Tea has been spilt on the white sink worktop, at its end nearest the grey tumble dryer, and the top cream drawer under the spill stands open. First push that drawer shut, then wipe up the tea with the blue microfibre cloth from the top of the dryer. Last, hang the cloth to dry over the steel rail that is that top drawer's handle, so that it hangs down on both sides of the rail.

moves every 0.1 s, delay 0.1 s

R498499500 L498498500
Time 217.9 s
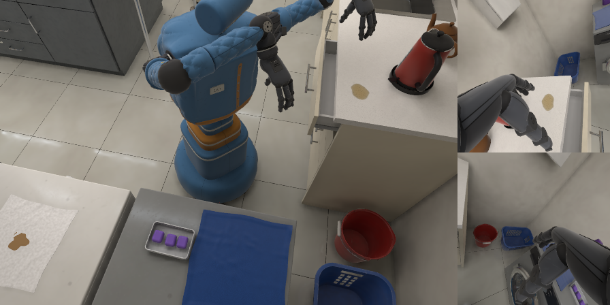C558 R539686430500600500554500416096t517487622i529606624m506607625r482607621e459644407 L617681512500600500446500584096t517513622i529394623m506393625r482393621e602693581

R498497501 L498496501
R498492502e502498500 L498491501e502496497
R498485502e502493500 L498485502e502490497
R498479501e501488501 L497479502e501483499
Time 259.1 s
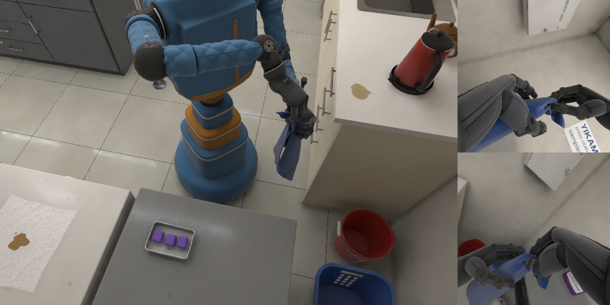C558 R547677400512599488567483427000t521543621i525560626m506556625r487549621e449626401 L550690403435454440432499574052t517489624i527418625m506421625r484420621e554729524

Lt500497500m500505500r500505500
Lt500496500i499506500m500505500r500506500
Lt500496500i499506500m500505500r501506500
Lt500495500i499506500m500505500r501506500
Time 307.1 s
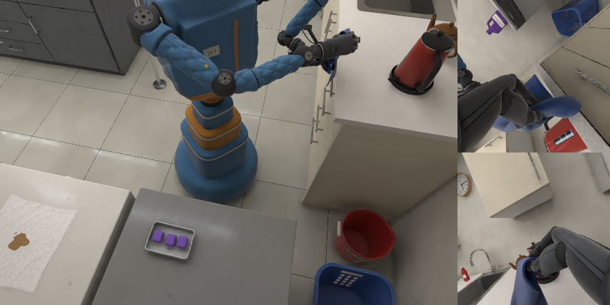C558 R608675492553531579583460460000t517537625i524551625m506552625r487548621e492678433 L605732524598497479521500598004t517469625i524449625m506448626r487452621e603668575

hold
hold
hold
hold
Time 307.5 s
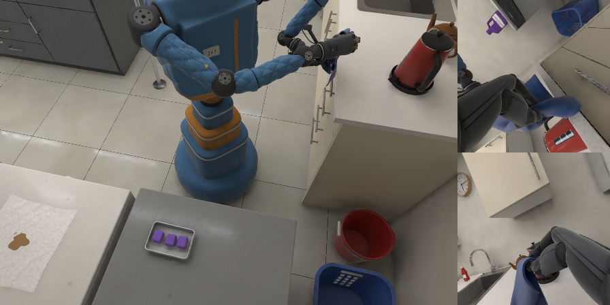C558 R608675492553531579583460460000t517537625i524551625m506552625r487548621e492678433 L605732524598497479521500598004t517469625i524449625m506448626r487452621e603668575

hold
R498504500 L503505497e499505499
R498509500 L507512493e499510496
R498511500 L509514491e500510495
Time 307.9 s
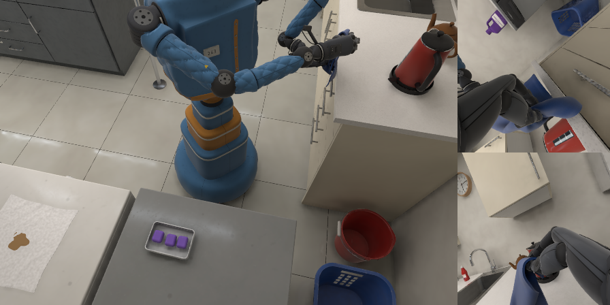C558 R608677491553531579583460460000t517537625i524551625m506552625r487548621e492679434 L607735522598496479521500598004t517469625i524449625m506448626r487452621e603670575

R498510501 L510512492e500508495
R498510501 L509511494e499507497
R498509501e500508506 L508510495e499507498
R498510501499500501500e500506505 L507511496e499507499
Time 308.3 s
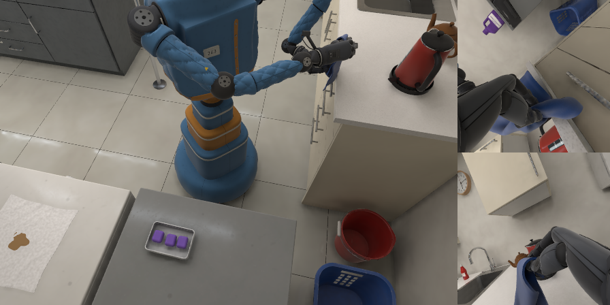C558 R608682492553531579583460460000t517537625i524551625m506552625r487548621e491683436 L611741519598496479521500598004t517469625i524449625m506448626r487452621e603674573

R498511500499500502500e501501502 L506512496500500501500e498507500
R498511500498500503500e501498501 L506513498500500502500e498507500
R499511500498500503500e502498501 L504513499501500503500e498507500
R499506501e502498501 L502507499
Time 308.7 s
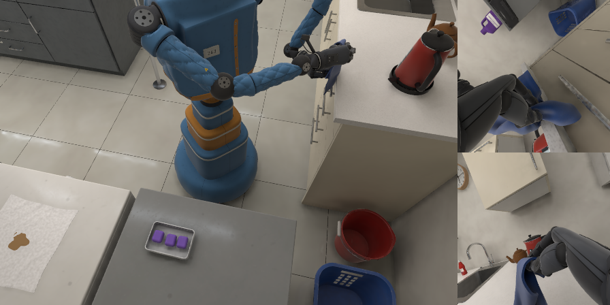C558 R608688491552535578584463461000t517537625i524551625m506552625r487548621e491683436 L614747518598499479521500598004t516469625i524449625m506448626r487452621e602677573

hold
L500499500
hold
hold
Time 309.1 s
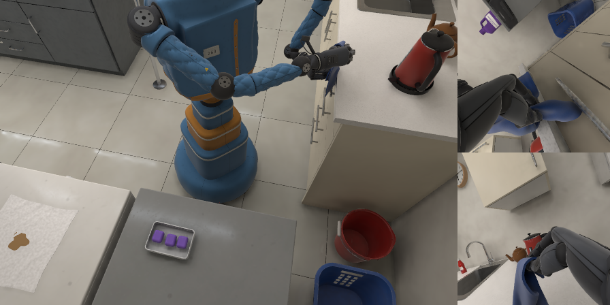C558 R608689491552535578584463461000t517537625i524551625m506552625r487548621e491683436 L614748518598500479521500598004t516469625i524449625m506448626r487452621e602678573

hold
hold
hold
hold
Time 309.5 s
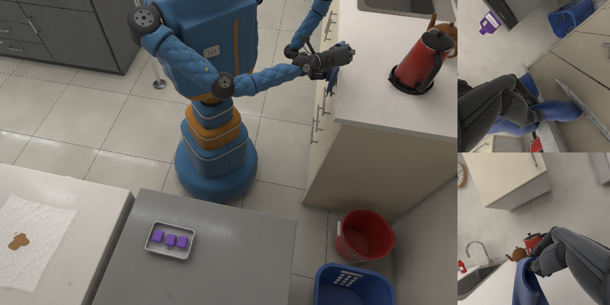C558 R608689491552535578584463461000t517537625i524551625m506552625r487548621e491683436 L614748518598500479521500598004t516469625i524449625m506448626r487452621e602678573

hold
hold
hold
R498506500499500501500 L501504500500500502500
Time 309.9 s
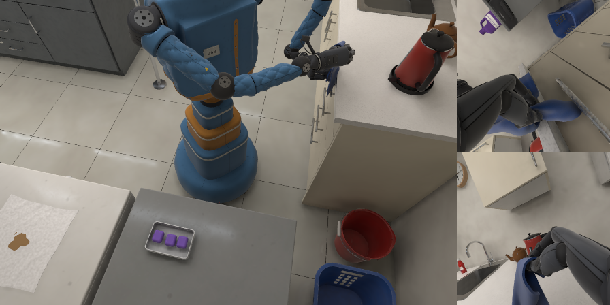C558 R608689491552535578584463461000t517537625i524551625m506552625r487548621e491683436 L614748518598500479521500598004t516469625i524449625m506448626r487452621e602678573

R498513499499500502500 L501511500501500505500
R498515499499500502500 L502515500502500506500
R498514500498500502500 L502515500502500507500
R498514500498500502500 L503513500501500507500
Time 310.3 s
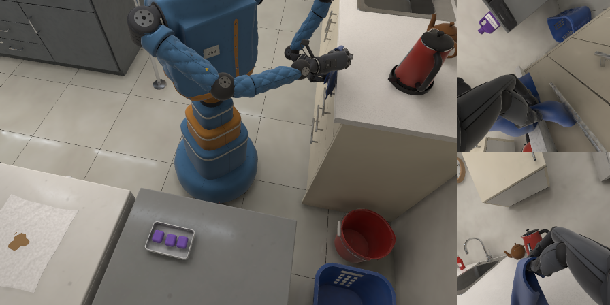C558 R608695491551538577585465461000t517537625i524551625m506552625r487548621e491684436 L615754518597507479521500598003t516468625i524449625m506448626r487452621e602679572

R498513500499500502500 L504512499501500507500
R498511500499500502500 L506511499502499508500
R498509500 L508508499502499508500
R498507500 L510504498502500507500
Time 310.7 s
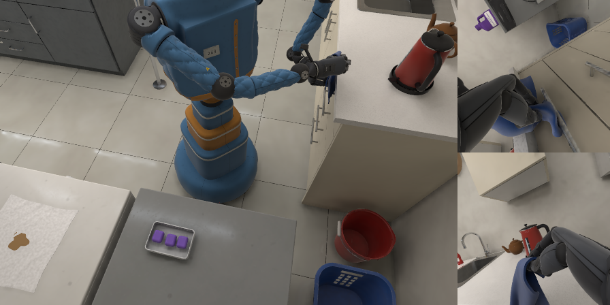C558 R608701491550541577586466462000t517537625i524551625m506552625r487548621e491685437 L617761517596520480521500598003t516468625i524449625m506448626r487453621e602679572

R498505500 L510502497501500506500
R498502500
L501500500
hold
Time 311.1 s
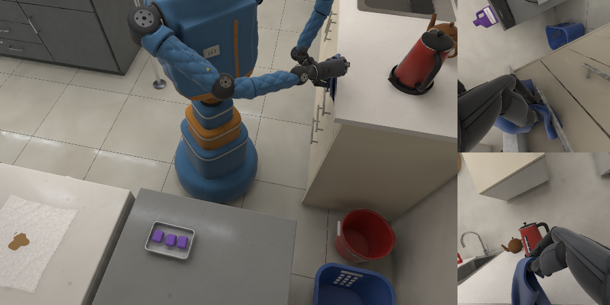C558 R608703491550541576586466462000t517537625i524551625m506552625r487548621e491686438 L620762517595525480521501598003t516468625i524449625m506448626r487453621e602677572

hold
hold
hold
hold
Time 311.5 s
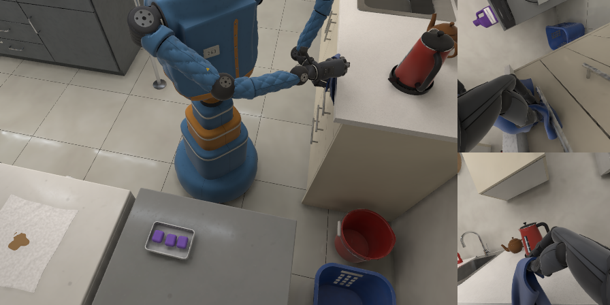C558 R608703491550541576586466462000t517537625i524551625m506552625r487548621e491686438 L620762517595525480521501598003t516468625i524449625m506448626r487453621e602677572

hold
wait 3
L500498496500500498500
L500496492500500496500
L502496492
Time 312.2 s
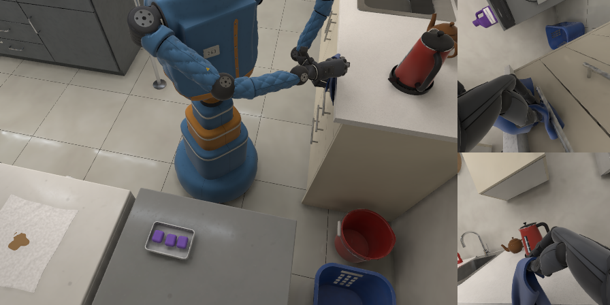C558 R608703491550541576586466462000t517537625i524551625m506552625r487548621e491686438 L620761516595524480521500598003t516468625i524449625m506448626r487453621e602677572

L504497494
L507498495500500501500r500499500
L508499497
L506498499500500501500
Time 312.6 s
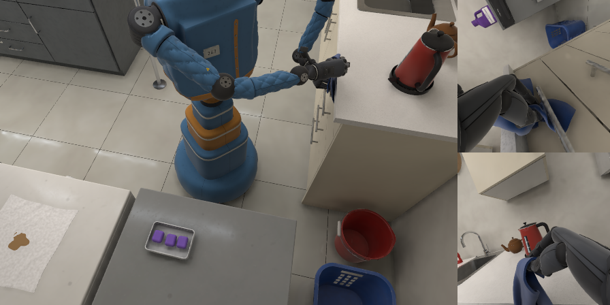C558 R608703491550541576586466462000t517537625i524551625m506552625r487548621e491686438 L623761513595523480521500598003t516468625i524449625m506448626r487454620e603677571

hold
L501497500
hold
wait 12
L499498502499500498500t503476492i499513495
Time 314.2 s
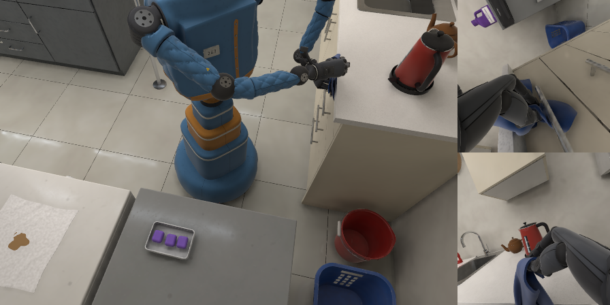C558 R608703491550541576586466462000t517537625i524551625m506552625r487548621e491686438 L623762513595524479521500598003t516468625i524449625m506448626r487453620e603677571

L498499504499500497500t502481494i499508497m500504497r500496501
Lt501493498i500496500m500495499r499493500
L498498502500500499500t500504499i501490499m500486500r498483500
Lt501511499i502479500m500481499r498478500
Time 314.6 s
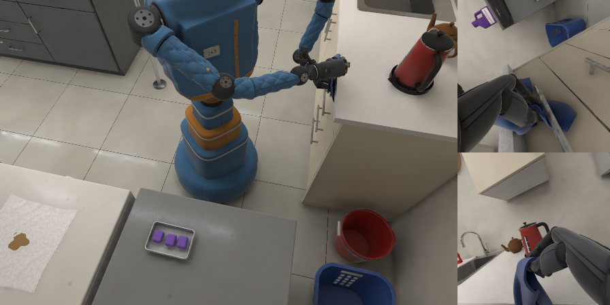C558 R608703491550541576586466462000t517537625i524551625m506552625r487548621e491686438 L623762514596521479521500598005t516469625i524449625m506446625r487450621e602678571

Lt501515498i502475497m500484498r498479500
Li502481498m500488499r498482499
Lt500505499i501493499m500495500r498483499
Lt500500501i500501501r499487499
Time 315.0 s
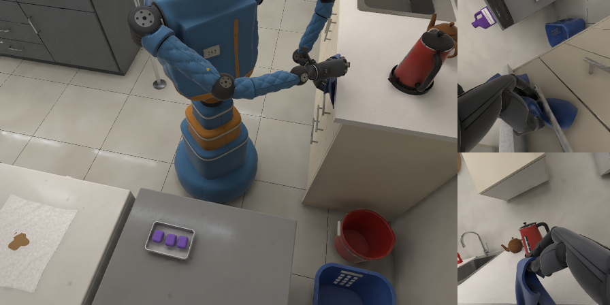C558 R608703491550541576586466462000t517537625i524551625m506552625r487548621e491686438 L623762514596520479521500598042t517483623i526423623m506425624r485426620e602678571

R498498501 Lr499491500
Lt500497501i500499501r500496501
Lt500493499i500501500m500502500r501507502
Lt500491499i500502500r501511501
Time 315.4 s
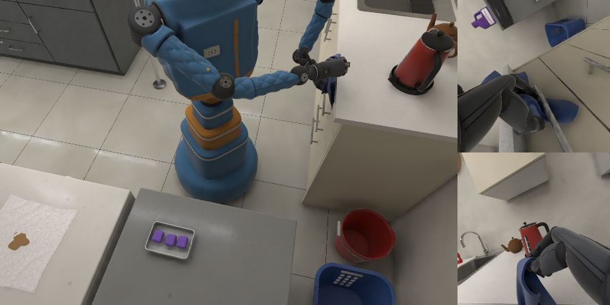C558 R608703491550541576586466462000t517537625i524551625m506552625r487548621e491686438 L623762514596520479521500598041t517482624i526424625m506424624r484418620e602678571

Lt500494499
Lt500498500m500501500r501508500
Lm500502500
Lr500504500
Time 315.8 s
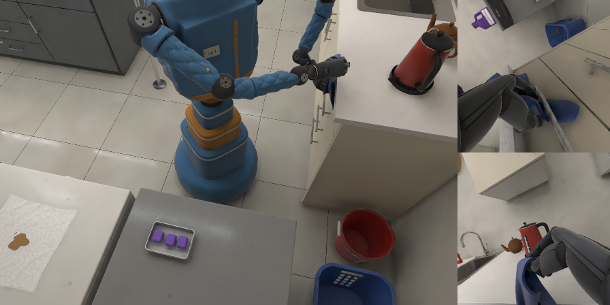C558 R608703491550541576586466462000t517537625i524551625m506552625r487548621e491686438 L623762514596520479522500598032t517475623i526426625m506427624r485428621e602678571

Lt500501500r500504500
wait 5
Lt500501500
hold
hold
hold
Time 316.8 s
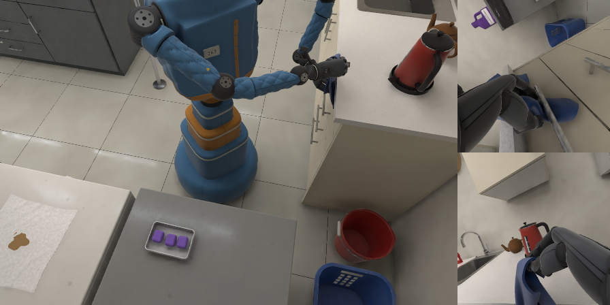C558 R608703491550541576586466462000t517537625i524551625m506552625r487548621e491686438 L623762514596520479521500598033t517476623i526426625m506428624r485431621e602678571

hold
hold
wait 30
L497497501
L495497502499500499500t500502500m500499500r500499500
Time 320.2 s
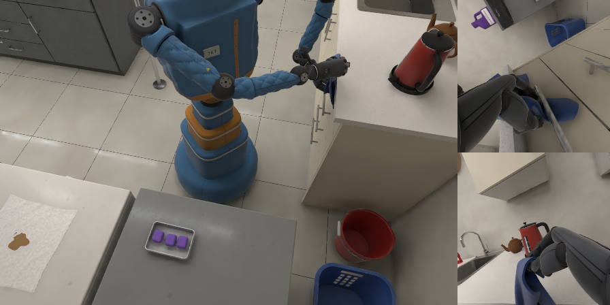C558 R608703491550541576586466462000t517537625i524551625m506552625r487548621e491686438 L623762514596520479521500598033t517476623i526426625m506428624r485431621e602678571

L494497503499500498500t500508501i500495500m500494501r499492500
L493497503499500498500t500505500i500499500m500497500r499494500
L491497502499500498500t500509500i501494500m500492500r499489499
L489497502499500497500t500502500i500499500m500498500r499494499
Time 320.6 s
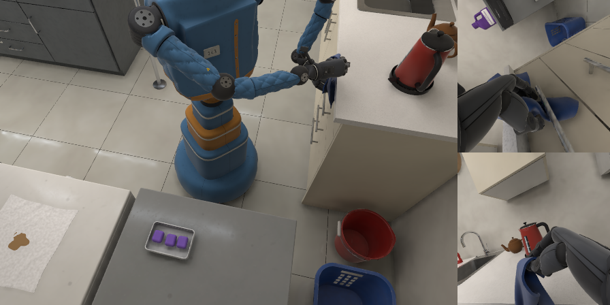C558 R608703491550541576586466462000t517537625i524551625m506552625r487548621e491686438 L621761515596518479521500598041t517482624i526423625m506424625r485426622e602679571

L488498503499500496500t500507500i501494500m500494500r499489499
L487500504499500496500t500502500i500499500m500499500r499493500
L486501504499500497500t500507500i501494500m500493500r499489499
L486501504499500497500t500507500i501493500m500493500r499492500
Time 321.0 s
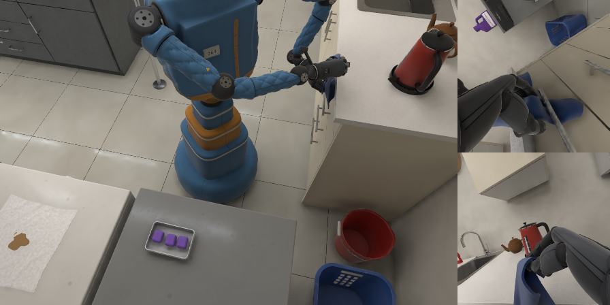C558 R608703491550541576586466462000t517537625i524551625m506552625r487548621e491686438 L616761516597513479521500598052t517488623i527419625m506419625r484415621e601683570

L486503505499500496500r500497500
L486506505499500495500r500502501
L485507506499500495500
L486507505499500495500
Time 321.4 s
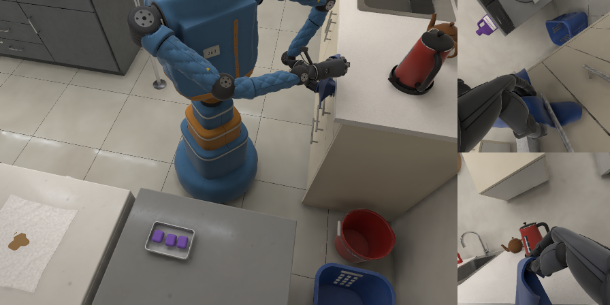C558 R608703491550541576586466462000t517537625i524551625m506552625r487548621e491686438 L611763518597507479521500598065t517494623i527412625m506413625r484410621e599688568

L491504503
hold
hold
L499498500
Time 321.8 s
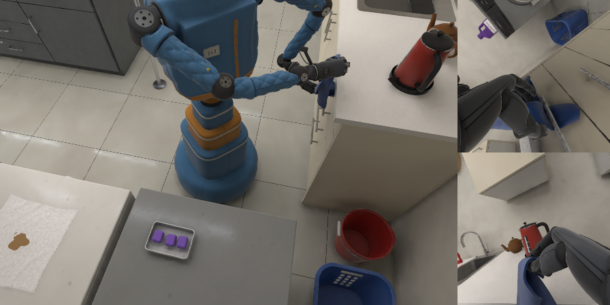C558 R608703491550541576586466462000t517537625i524551625m506552625r487548621e491686438 L608765519598503479521500598065t517494623i527412625m506412625r484412621e597693567

hold
hold
hold
hold
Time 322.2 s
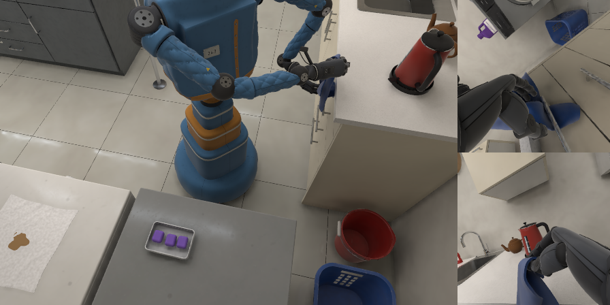C558 R608703491550541576586466462000t517537625i524551625m506552625r487548621e491686438 L608765519598503479521500598065t517494623i527412625m506412625r484412621e597692567

hold
hold
L499509502
L498519503
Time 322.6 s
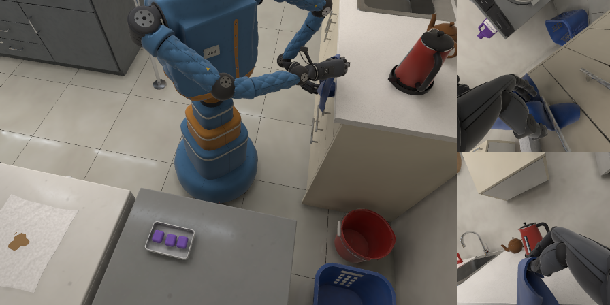C558 R608703491550541576586466462000t517537625i524551625m506552625r487548621e491686438 L608765519598503479521500598065t517494623i527412625m506412625r484412621e597692567

L498522503
L498520503
L498512502
hold
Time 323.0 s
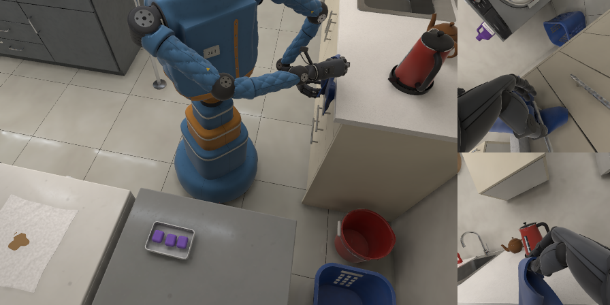C558 R608703491550541576586466462000t517537625i524551625m506552625r487548621e491686438 L607775521598503479521500598065t517494623i527412625m506412625r484412621e594700564

hold
hold
hold
Lt500502500i500498500m500504499r500501500
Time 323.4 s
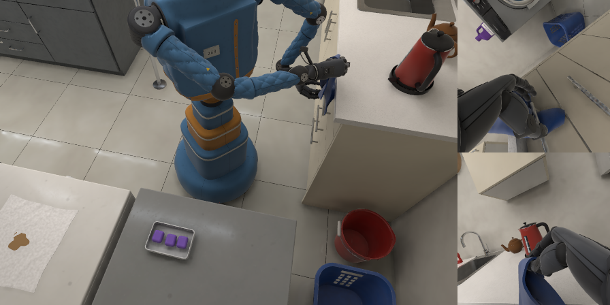C558 R608703491550541576586466462000t517537625i524551625m506552625r487548621e491686438 L607776521598503479521500598065t517494623i527412625m506412625r484412621e593700564

Lt500507501i501492501m500518492r501513498
Lt500513500i501487500m500539472r503536483
Lt500515498i501487499m500537457r503545458
Lt501511497i501491498r502531452
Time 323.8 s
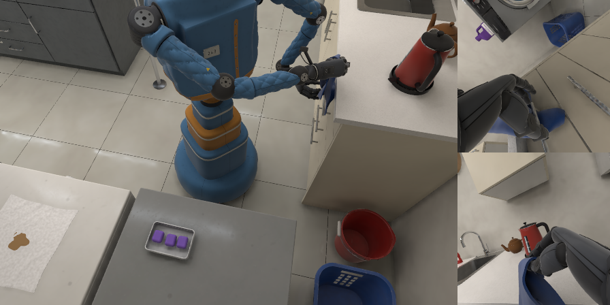C558 R608703491550541576586466462000t517537625i524551625m506552625r487548621e491686438 L607776521598503479521500598066t516502624i528404625m506434614r485429617e593700564

Lm500507482r500511465
Lt500503499m500502493r500501485
Lm500500495r500500495
Lm500500496
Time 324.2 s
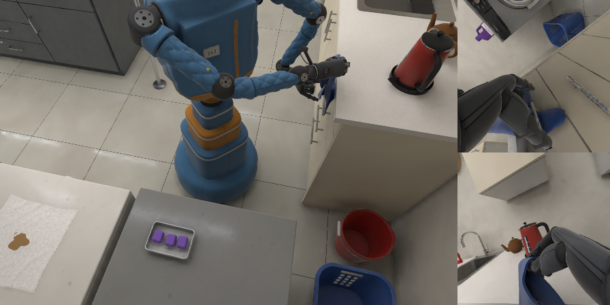C558 R608703491550541576586466462000t517537625i524551625m506552625r487548621e491686438 L607776521598503479521500598070t517512621i529395624m506456579r487459569e593700564

hold
hold
hold
hold
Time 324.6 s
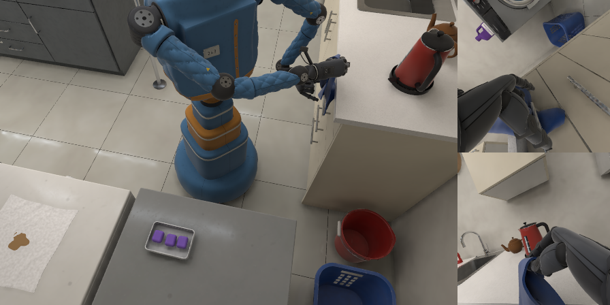C558 R608703491550541576586466462000t517537625i524551625m506552625r487548621e491686438 L607776521598503479521500598070t517513622i529395624m506456575r487460567e593700564

hold
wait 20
L506499500t500496502i499504502
L513500499t500493502i499508501
L516500498t500490502i499508502m500500499
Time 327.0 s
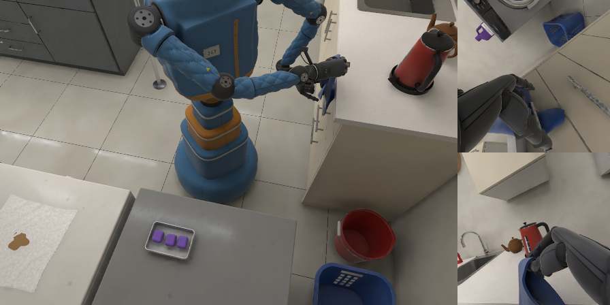C558 R608703491550541576586466462000t517537625i524551625m506552625r487548621e491686438 L608776521598503479521500598070t517512622i529395624m506456575r487460567e593700564

L515500497t500495501i500503500
L515499497t500495500i500504500
L514499498t500496501i500505501r500500499
L513499498t500499500i500501500m500500501r500501500
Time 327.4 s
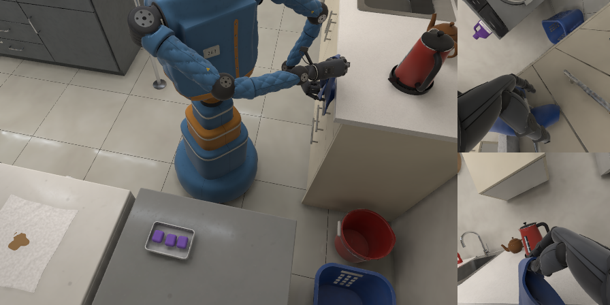C558 R608703491550541576586466462000t517537625i524551625m506552625r487548621e491686438 L617776519598503479521500598055t517502624i528405625m506456574r487460567e595699564

L512498498t500496500i500503500
L512498498t500498499i500502499
L511498497t500497500i500503500
L511498497t500497500i500504500r500499500
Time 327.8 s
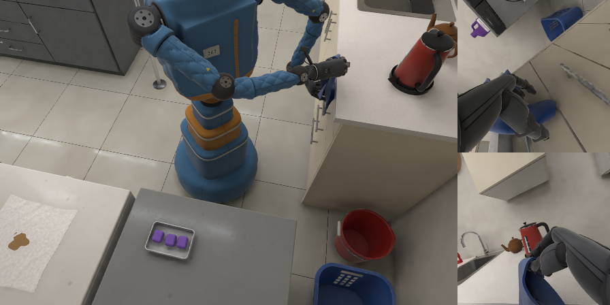C558 R608703491550541576586466462000t517537625i524551625m506552625r487548621e491686438 L622776519598503479521500598050t517499624i528408625m506456575r487460567e595698563

L510499498t500497500m500500499
L505499499t500491500i499508500m500500497r500499498
Lt500501500i500499500m500500499r500500499
L499498500t500494500i500506500
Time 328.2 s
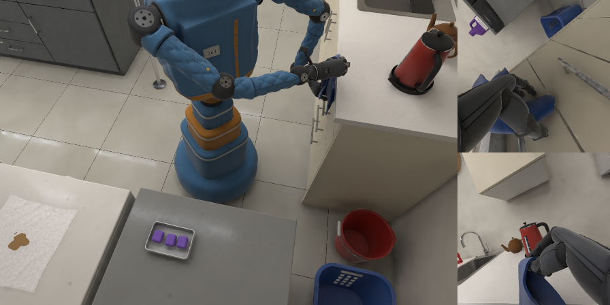C558 R608703491550541576586466462000t517537625i524551625m506552625r487548621e491686438 L626777518598503479521500598044t517495624i527413625m506456574r487459566e596697563

Lt500489499i499511499m500500497r500500497
Lt501481499i499518498
Lt501481498i499517497r500500497
Lt501483497i499516497m500500497r500500497
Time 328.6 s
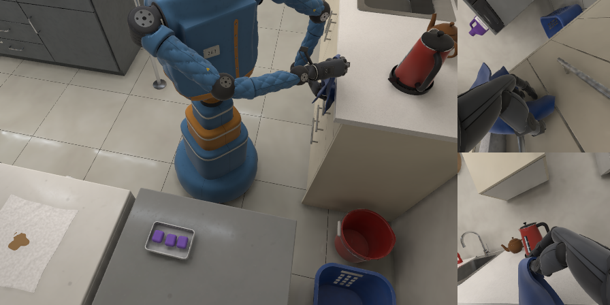C558 R608703491550541576586466462000t517537625i524551625m506552625r487548621e491686438 L626776517598503479521500598026t517483623i526425624m506456571r487459564e596697563

Lt500486497i499513497m500500497
Lt500489498i499510498m500500497r500500497
Lt500491498i499508498m500500497r500500497
Lt500493499i499507499m500500497
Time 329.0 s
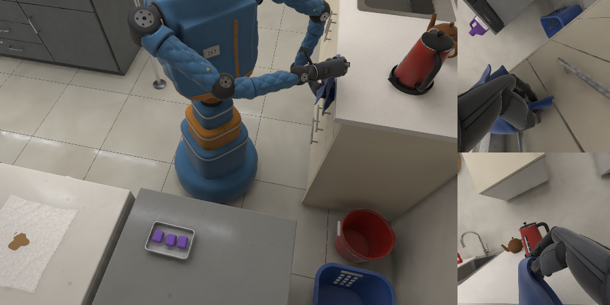C558 R608703491550541576586466462000t517537625i524551625m506552625r487548621e491686438 L626776517598503479521500598000t518464620i525443621m506456567r487459560e596697563

Lt500493498i499507498m500500497r500499498
Lt500492498i499508498m500499498
Lt501491497i499509497r500499499
Lt501490497m500499499r500499499
Li499510497r500499499
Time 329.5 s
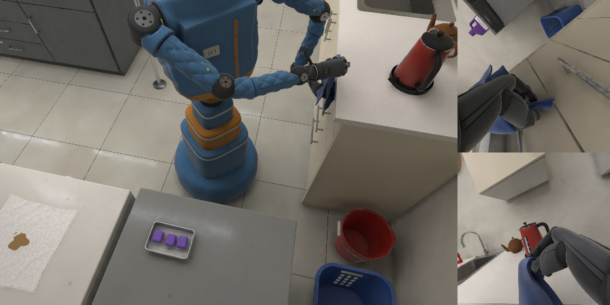C558 R608703491550541576586466462000t517537625i524551625m506552625r487548621e491686438 L626776517598503479521500598000t518463621i524445622m506455564r487458557e596697563

Lt501489497
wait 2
Lt501490497i499509497
Lt500493498i499506498
Lt500495499i500504499
Lt500497500i500502500
Lt500499500i500501500m500500501r500500501
Lt501495499i500505499m500501503r500501502
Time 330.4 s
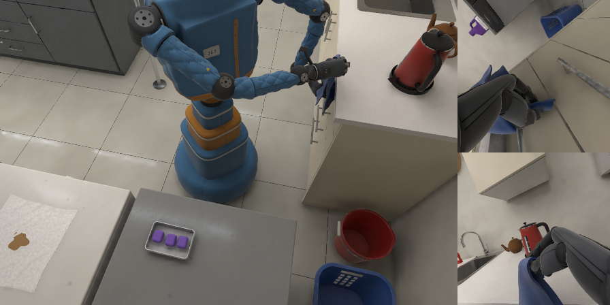C558 R608703491550541576586466462000t517537625i524551625m506552625r487548621e491686438 L626776517598503479521500598000t517464623i524444624m506455563r486457557e596697563

Lt501486496i499512495
Lt502479492i498519491m500500501
Lt502479492m500499499r500499499
Li498519491m500499498
Lt503480492
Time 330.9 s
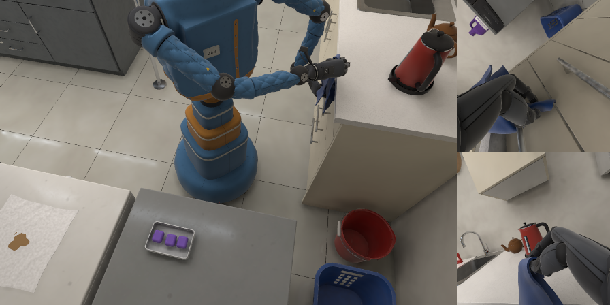C558 R608703491550541576586466462000t517537625i524551625m506552625r487548621e491686438 L626776517598503479521500598000t517462623i524446624m506455564r486457557e596697563

Lr500500499
Li498519491m500500499
Lt503479492
R497502501500500501500 L499501501
R494509504499499502500 L498507502500500501500t503479491i498520490
R492516506499498502500 L498512503501500502500t503479491
R491518506499498502500 L498513504501500503500
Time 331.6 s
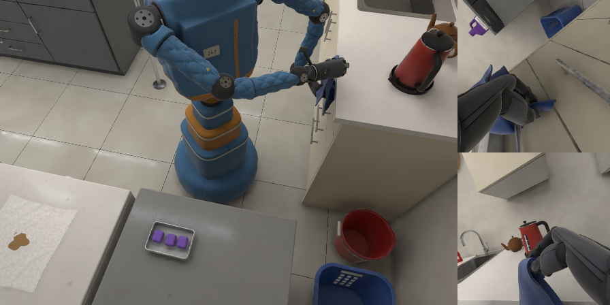C558 R607705491549542576587468463000t517537625i524551625m506552625r487548621e491686438 L626778518598504479521500598000t517462623i524446624m506455563r486457557e595698563

R491518506498498502500 L498513504500500503500
R491516507498498502500 L499514504500500502500
R492516507499499502500 L499514504501500503500
R492516507499499502500 L499513504501500503500e495508494
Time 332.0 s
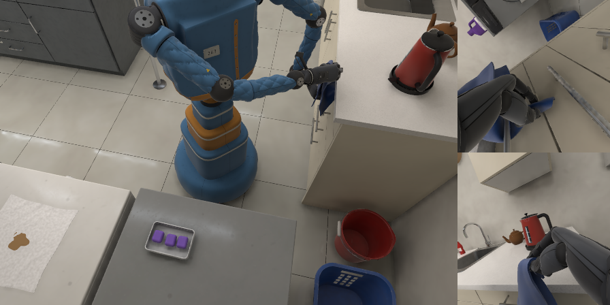C558 R604715494545546577589470466000t517537625i524551625m506552625r487548621e489690439 L626786520597508478522501598000t516461623i524446624m506455563r486457557e592704561

R493516507498498502500 L500513504501500503500e494509493
R493515507498498502500 L500513504501500503500
R493514507498499502500 L499514505501500504500
R492515507498499503500 L500514505501499504500
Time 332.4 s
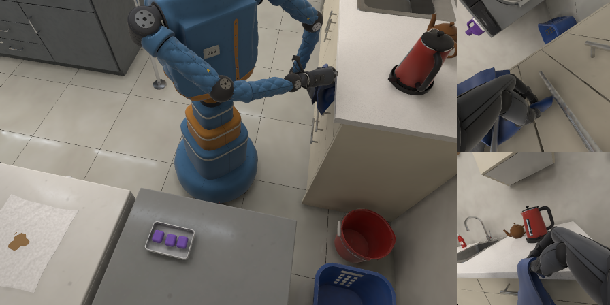C558 R601723497542549577591472469000t517537625i524551625m506552625r487548621e489691441 L626793521597513478522500598000t516461623i524446624m506455563r486457557e589708559

R493512506 L500510503
R496506503499499501500 L499504502501500501500
hold
hold
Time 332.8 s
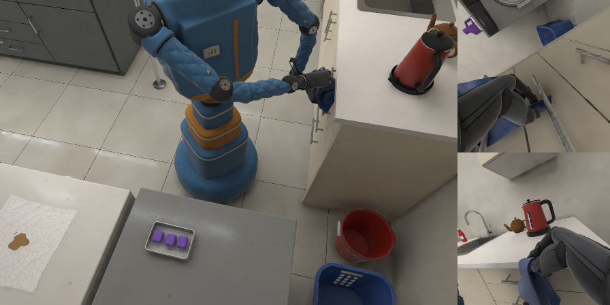C558 R600728499539551576592474470000t517537625i524551625m506552625r487548621e489692441 L626797523596517479521500598000t516461623i524446624m506455563r486457557e587709559

hold
hold
R498498501
hold
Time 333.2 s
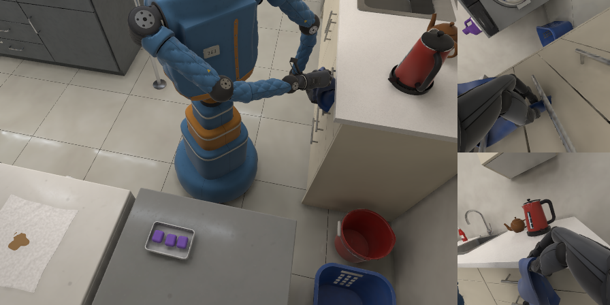C558 R600727499539551576592474471000t517537625i524551625m506552625r487548621e489692441 L626797523596517479521500598000t516461623i524446624m506455563r486457557e587709559

hold
hold
hold
hold
hold
L499499500
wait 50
Lt503480492i498519491
Lt502491496i499509496m500501503r500501502
Lt501510500i501490500m500500506r500501505
Lt500521501i502479501m500502508r500502509
